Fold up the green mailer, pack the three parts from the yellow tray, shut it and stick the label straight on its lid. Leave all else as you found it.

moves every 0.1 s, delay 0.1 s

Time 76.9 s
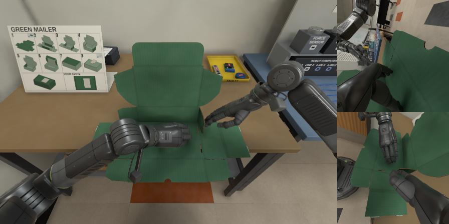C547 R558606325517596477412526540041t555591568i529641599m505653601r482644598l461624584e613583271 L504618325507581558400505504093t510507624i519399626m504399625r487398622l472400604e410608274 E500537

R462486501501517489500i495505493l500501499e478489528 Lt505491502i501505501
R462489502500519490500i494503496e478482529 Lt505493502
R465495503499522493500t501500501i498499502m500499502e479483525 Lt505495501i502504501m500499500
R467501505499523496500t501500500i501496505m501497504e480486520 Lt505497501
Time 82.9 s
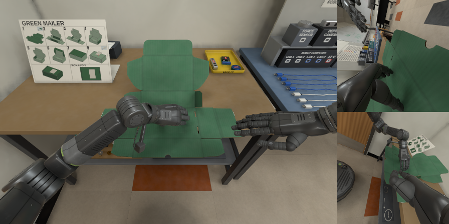C547 R573595302500600500410500543043t555591568i527644596m505653602r482644598l461625584e637558230 L504617345506581558400504504086t512502625i520401626m504401625r487398622l472400604e415602282 E500537

Rt499500500e499514501 Lt502500500i501500500
Re498516503 Lt502498500i500501500m500501500
Re497519504
Re495524506 Lt503499500
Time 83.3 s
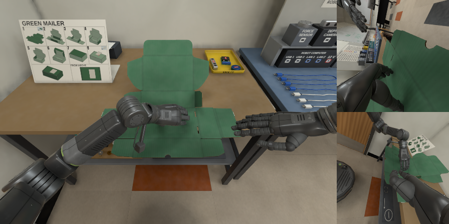C547 R573595302500600500410500543043t555591568i527644596m505653602r482644598l461625584e636563231 L504617345506581558400504504088t512503625i520401626m504400625r487398622l472400604e415602282 E500537

Rt501500500e493530507 Lt503500500i501500500m500499500
Rt502500500e491534508 Lt502501500
Re488536510 Lt502502500i501499500
R490507495502500504500t499500500e485544501 L499494499498500500500
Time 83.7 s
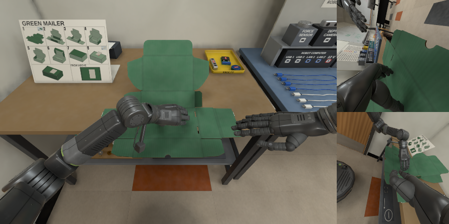C547 R573595303500600500410499543043t556591568i527645596m505653602r482644598l461625584e634574234 L504617345506581558400504504088t513504625i521401626m504400625r487398622l472400604e415602282 E500537

R476521488505499512500e481552483 L499484500496500500500
R466532482508499517500e477556466 L500479503493500500500t502501500i500499500
R462535480509500520500 L501486507488500500500t501502500m500499500
R462536480509500520500t501500500 L501495510484500501500
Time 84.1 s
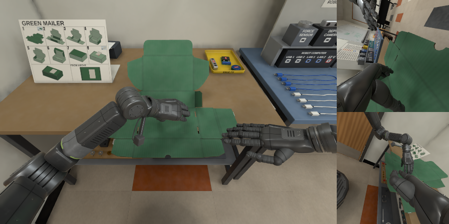C547 R565603299486599506411484542043t555591568i527645596m505653602r482644598l461625584e626594228 L504613345506584554400504504090t514505625i521400626m504400625r487398622l472400604e416599284 E500537

R462536481510500520500t502500500 L500498511483500501500i500499500
R462536481510500520500 L500503509485500501500
R461537480509499520500t499500500 L500510507487500501500
R462537481509499519500 L500515505491500501500
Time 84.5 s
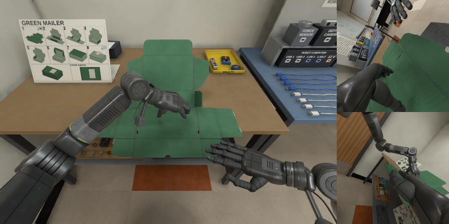C547 R546619291455587521421451537043t556591568i527645596m505653602r482644598l461625584e609614208 L504613349504595532400503503093t515507625i521400626m504399625r487398622l472400604e422594291 E500537

R462539483508500517500 L500517503
R465542486506500513500 L499514500
R468545489504499508500t501500500
R470546494502499504500t502500500 L498508500
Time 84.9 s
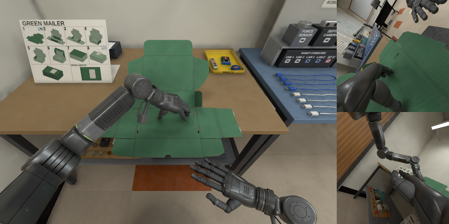C547 R531636286437572529434431531043t554591568i527645596m505653602r482644598l461625584e588623193 L505617351503596527400503503094t513508624i521400626m504399625r487398622l472400604e425594292 E500537

R469544502 Li501499499
R466531514500500500500t499500500 Li501499499
R463513528e476517528 Lt503498501i501499499
R466499535e486514535 Li501497498
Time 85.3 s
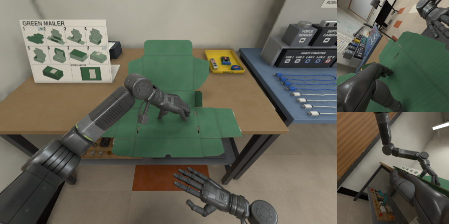C547 R518651288435570529436429529043t555591568i527645595m505653602r482644598l461625584e576627193 L505617351503596527400502502094t513509624i520401626m504399625r487398622l472400604e426594292 E500537

R471495532e499509535 Lt504498501i501496498
R481490521500500499500t501500500e505504524 Li502495497
R492481506499500498500t502500500i500501499e508501509 Lt504497500i502493496
R500472497499501497500 Li502491496
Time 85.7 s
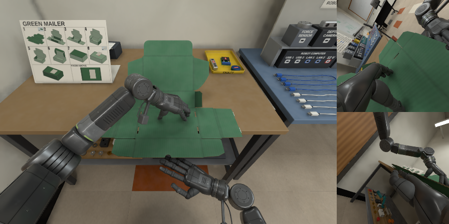C547 R508650299436571529435429529043t555591568i527645595m505653602r482644598l461625584e574632207 L505618351503596527400502503094t514509624i521400626m504399625r487398622l472400604e426594292 E500537

R502469495498501496500t499500500 Li501492495
R503469497498500495500 Li500498499
R503468500497499493500r501502497 Lt505496502i499505503
R504468502496499491500i500499501r502505493l499501498 Lt505495502i499507504
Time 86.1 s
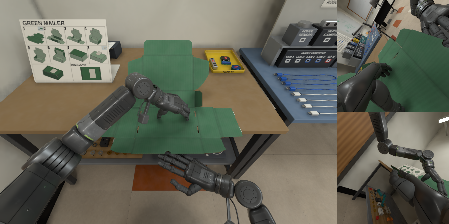C547 R509637297441576527431435532043t555591568i527646594m505653602r481642601l461624585e578631208 L505617351502596527400501502096t514510623i522392622m504399625r487398622l472400604e426594292 E500537

R505468505496500489500t501500500r503508490l497503495 Li499507503
R506469509495500487500t502500500i500499501r502508491l497503495 Lt506494502i500507502
R507470513494500486500t502500500i500499501r501504495l497503496e505498550 Lt507493502i500508502
R507473517494500484500t499500500r498501499e502495558
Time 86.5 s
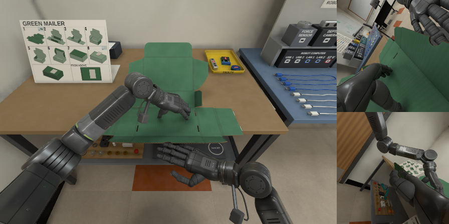C547 R511626299455587520421451536042t556591568i527645596m505653602r485649592l461621588e583631220 L505616351503596527400502503096t513510623i521394624m504399625r487398622l472400604e426593293 E500537

R507478521494500483500i500499501r497497504l496503496 Lt508491503i500509503
R506483525493500483500r498496505l496503496 Li500510503
R506489529493500483500 Lt509491503i501510503
R505494530493501484500t501500500l495503496 Lt509492502i501509502
